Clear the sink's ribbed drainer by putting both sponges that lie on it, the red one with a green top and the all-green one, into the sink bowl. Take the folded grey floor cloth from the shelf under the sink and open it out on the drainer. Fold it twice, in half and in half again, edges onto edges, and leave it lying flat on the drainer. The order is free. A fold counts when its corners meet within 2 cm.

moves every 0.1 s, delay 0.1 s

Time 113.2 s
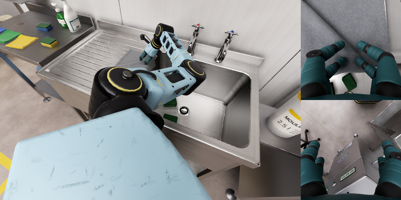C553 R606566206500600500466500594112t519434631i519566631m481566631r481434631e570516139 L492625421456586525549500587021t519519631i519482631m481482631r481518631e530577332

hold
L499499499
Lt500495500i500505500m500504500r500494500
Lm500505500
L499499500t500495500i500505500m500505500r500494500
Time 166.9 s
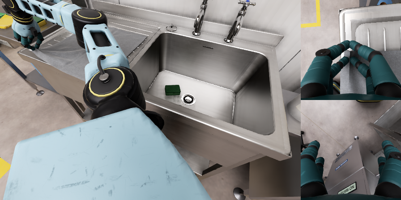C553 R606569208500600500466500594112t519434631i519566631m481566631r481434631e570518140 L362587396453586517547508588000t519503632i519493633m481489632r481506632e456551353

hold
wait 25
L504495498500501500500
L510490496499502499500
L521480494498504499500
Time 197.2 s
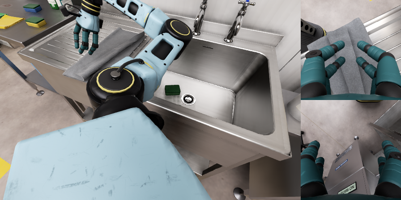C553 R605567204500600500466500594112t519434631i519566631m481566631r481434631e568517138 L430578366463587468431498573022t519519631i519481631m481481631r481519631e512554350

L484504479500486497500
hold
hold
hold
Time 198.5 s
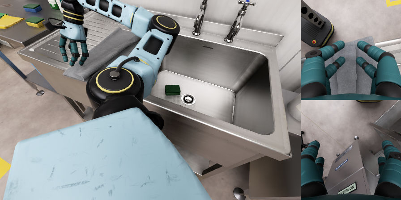C553 R606569207500600500466500594112t519434631i519566631m481566631r481434631e569518140 L424584360472588462420500560022t519519631i519481631m481481631r481519631e508556354

L499507496
L499507496
L500507496
L500507496
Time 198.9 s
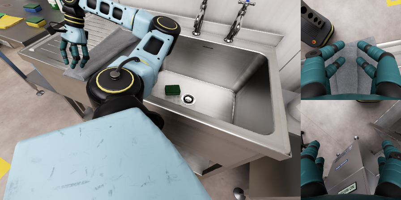C553 R606569207500600500466500594112t519434631i519566631m481566631r481434631e569518140 L424587360472588462420500560022t519519631i519481631m481481631r481519631e509557354

L499506496
L499506496
L499507496
L499507496501500500500
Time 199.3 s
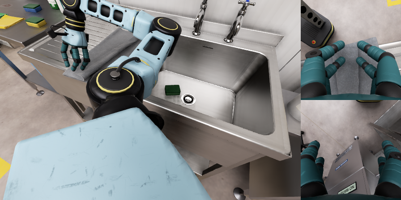C553 R606567204500600500466500594112t519434631i519566631m481566631r481434631e568517138 L424587357472588462420500561022t519519631i519481631m481481631r481519631e509555351

L500507496
L500507497
L500507497
L499507498
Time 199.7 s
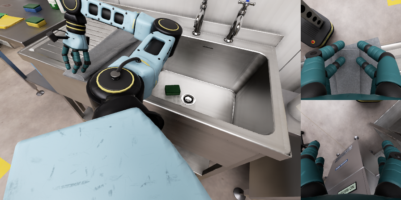C553 R606569207500600500466500594112t519434631i519566631m481566631r481434631e569518140 L424591358472588463420500560022t519519631i519481631m481481631r481519631e510558353

L499507498
L499506498
L499506498
L499507498
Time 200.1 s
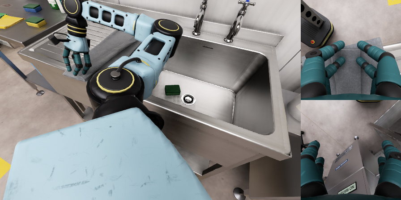C553 R606569207500600500466500594112t519434631i519566631m481566631r481434631e569518140 L424593358472588463420500560022t519519631i519481631m481481631r481519631e510558353

L499507499
L500507499
L499499499
L499498499
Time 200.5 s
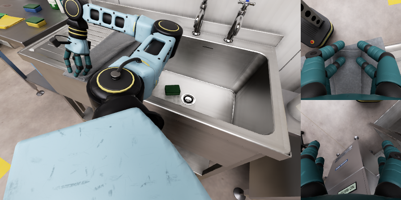C553 R606567204500600500466500594112t519434631i519566631m481566631r481434631e568517138 L425593355471588463420500561022t519519631i519481631m481481631r481519631e511557350

hold
Lm500500501
Lr500500501
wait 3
L499499499t500498500i500502500m500503500r500497500
Lt500495500i500505500m500506500r500494500
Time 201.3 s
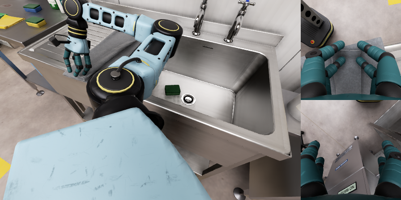C553 R606567204500600500466500594112t519434631i519566631m481566631r481434631e568517138 L424592356472588463420500561021t519519631i519481631m481482632r481518631e511556351

Lt500495500m500506500
Lt500495500i500505500m500506499r500494499
Lt500495500i500505500m500507499r500494499
Lt500495500i500505500r500494499
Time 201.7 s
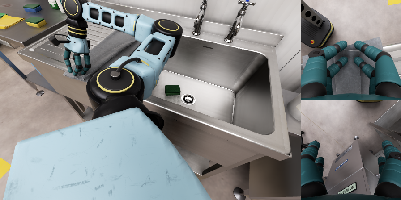C553 R606567204500600500466500594112t519434631i519566631m481566631r481434631e568517138 L424592355472588463420500561009t519512631i519487631m481487631r481513631e511556351

Lt500495500i500505500m500506500r500495500
Lt500495500i500505500m500506500r500495500
Lt500495500i500505500m500506500r500494500
L500494499t500495500i500505500m500508499r500493499
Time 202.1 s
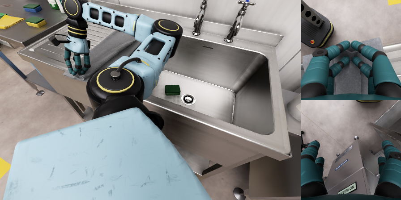C553 R606567204500600500466500594112t519434631i519566631m481566631r481434631e568517138 L424592355472588463420500561000t519506631i519492631m481490633r481510632e511556351

L500486499t500494500i500505500m500509499r500492499
L499479499i500506499m500504498r500496498
L499475499499500500500t500495499i500508499
L499479499t500494497i500509496m500512495r500488495
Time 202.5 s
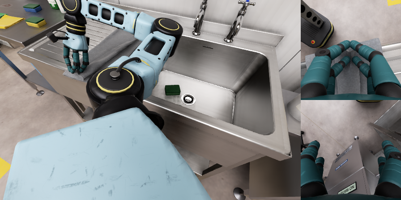C553 R606569207500600500466500594112t519434631i519566631m481566631r481434631e569518140 L424589357472588463420500560000t519505633i519492633m481491633r481510633e510557353

Lt500489494i500515492m500519492r500482492
Lt500485492i500522488m500525488r500476489
Lt500485491i500523487m500526486r500474487
Lt500485492
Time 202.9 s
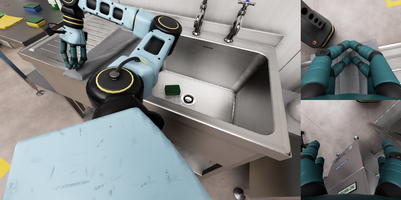C553 R606569207500600500466500594112t519434631i519566631m481566631r481434631e569518140 L424586358472588462420500560000t519503632i519493632m481492633r481509633e509556354

hold
hold
hold
hold
L499500500
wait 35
L501497498500502501500
L504494497499504503500
L508489496497509506500
L511484495495513508500
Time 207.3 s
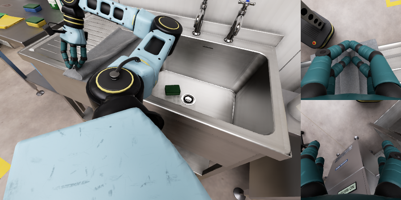C553 R606569207500600500466500594112t519434631i519566631m481566631r481434631e569518140 L425585357469587462422499562000t519503632i519493632m481492633r481509633e512557353

L514480494494517510500
L516478493493519511500
L517481493493520511500
L517485492493520512500
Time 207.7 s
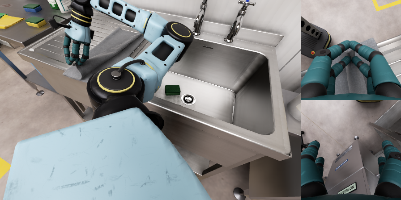C553 R606569207500600500466500594112t519434631i519566631m481566631r481434631e569518140 L429579356453581464434495575000t519503632i519493632m481492633r481509633e522561347

L518491492493520512500
L519497491493520512500
L520505491493521512500e532532456
L520511490492521512500
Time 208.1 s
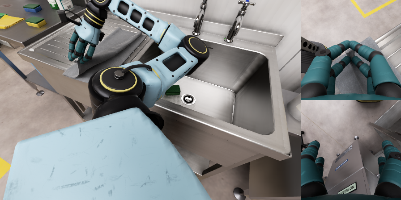C553 R605567204500600500466500594112t519434631i519566631m481566631r481434631e568517138 L435574352436571472454494589000t519503632i519493632m481493633r481510633e533566333

L521517490492520512500
L521521489493520512500
L520523490493519511500
L518523490494517510500
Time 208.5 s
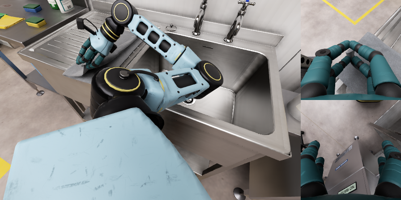C553 R605567204500600500466500594112t519434631i519566631m481566631r481434631e568517138 L441579349422560483476496597000t519503632i519493632m481493633r481510633e541578314

L513522492
L509521494498506503500
L506517496499502501500
L504512498
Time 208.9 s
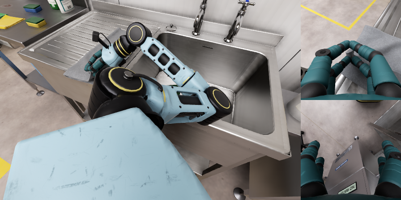C553 R605567205500600500466500594112t519434631i519566631m481566631r481434631e568517138 L445586347416553491488499599000t519503632i519493632m481493633r481510633e542583301

L502507499
hold
hold
hold
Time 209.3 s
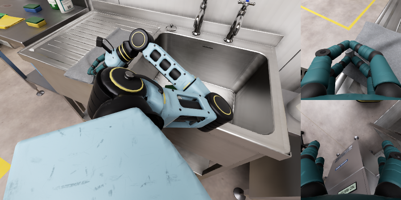C553 R605567204500600500466500594112t519434631i519566631m481566631r481434631e568517138 L446588347416553491489499599000t519503632i519493632m481493633r481510633e542584300

hold
hold
hold
L499500500
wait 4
L499500500
hold
hold
hold
Lt500492495i500516491m500518490r500481490
Lt500506498i500500496m500501496r500497495
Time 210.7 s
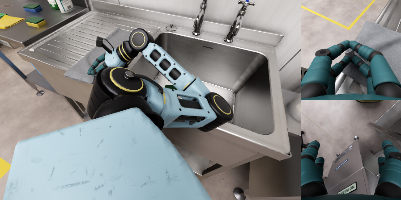C553 R605567204500600500466500594112t519434631i519566631m481566631r481434631e568517138 L446588347416553491488499599000t519503632i519493632m481493633r481510633e542584300

Lt500518500i500486499m500486498r500511498
Lt500519500i500483499m500483498r500514498
Li500485501m500483500r500515500
Lm500492500r500508500
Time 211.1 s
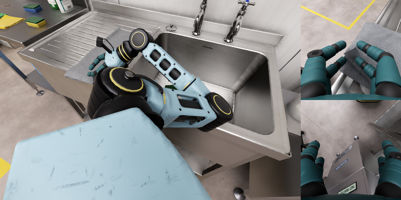C553 R605567204500600500466500594112t519434631i519566631m481566631r481434631e568517138 L446588347416553491488499599027t519522631i519479631m481478631r481522631e542584300

Lr500502500
Lt500502500i500497500m500498500r500502500
L499496500500501498500t500502500
L499490500500501496500i500498500
L499479502500503490500
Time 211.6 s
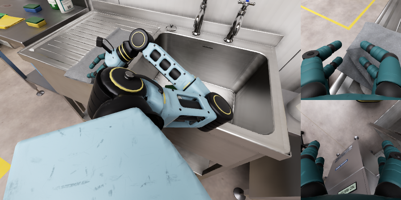C553 R605567204500600500466500594112t519434631i519566631m481566631r481434631e568517138 L446588347416554491489500599034t519526631i519475631m481474631r481526631e542583301

L499469505500505484500
L496468511500508475500
L493472516500510468500
L490479522500511464500
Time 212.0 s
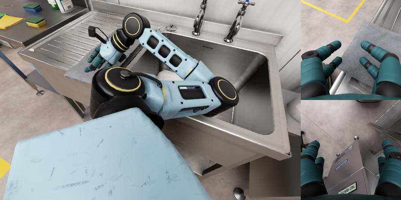C553 R605567204500600500466500594112t519434631i519566631m481566631r481434631e568517138 L447580349427569495495501600035t519526631i519474631m481474631r481526631e544566315

L488484525501511463500
L489488522501510469500
L491491517501508477500
L494495510501505486500
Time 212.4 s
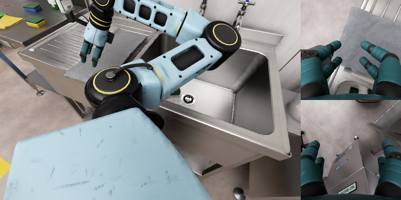C553 R605567205500600500466500594112t519434631i519566631m481566631r481434631e568517138 L444575357458591501506502600035t519526631i519474631m481474631r481526631e536542331

hold
hold
hold
hold
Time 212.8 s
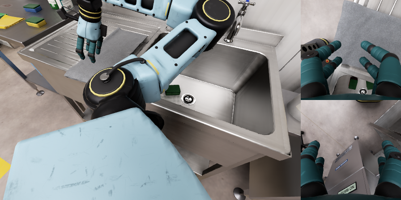C553 R606567204500600500466500594112t519434631i519566631m481566631r481434631e568517138 L444574359466594503510500600035t519526631i519474631m481474631r481526631e533538334

L499500497500495500500t500498500i500502500m500502500r500498500
L500502495499489501500t500496499i500506499m500505499r500494499
L500505491499478502500t500499500i500501500m500501500r500499500
L501508487498468503500m500501500r500499500
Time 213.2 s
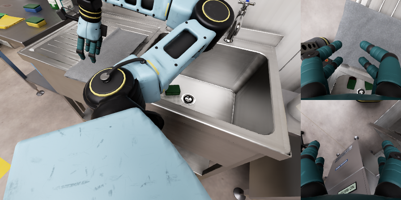C553 R605567204500600500466500594112t519434631i519566631m481566631r481434631e568517138 L444575358465594499500501600029t519523631i519477631m481477631r481523631e533540334

L500509483497458505500r500501500e497531508
L501511481497452505500i500499500
L500511480497449506500
L500512479497449505500
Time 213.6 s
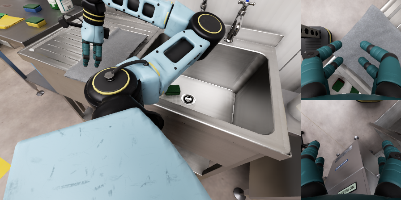C553 R605567205500600500466500594112t519434631i519566631m481566631r481434631e568517138 L444578352465592480454502589032t519524631i519476631m481476631r481524631e531549337

L500511480497450505500
L499510481497454505500
L499508485498463504500
L499506489498473503500
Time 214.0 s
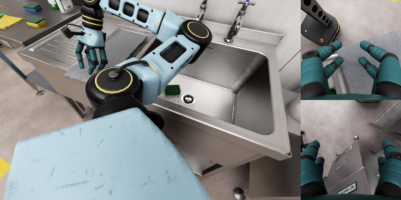C553 R605567204500600500466500594112t519434631i519566631m481566631r481434631e568517138 L445581345475589462416500555032t519524631i519476631m481476631r481524631e527554341

L500503493499484501500
hold
hold
hold
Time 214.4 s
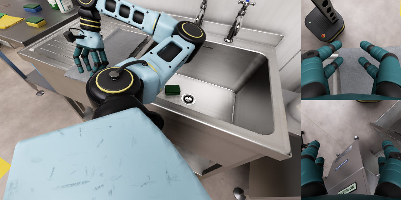C553 R606567204500600500466500594112t519434631i519566631m481566631r481434631e568517138 L445582344480588458410500543032t519524631i519476631m481476631r481524631e525555342

hold
L499500499
L499502499
L499504499
L499506500
L499507500
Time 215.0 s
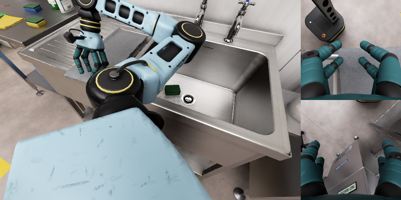C553 R605567204500600500466500594112t519434631i519566631m481566631r481434631e568517138 L445583344480588458410500543032t519524631i519476631m481476631r481524631e525555342

L499508500
L499508499
L499508499
L499507500
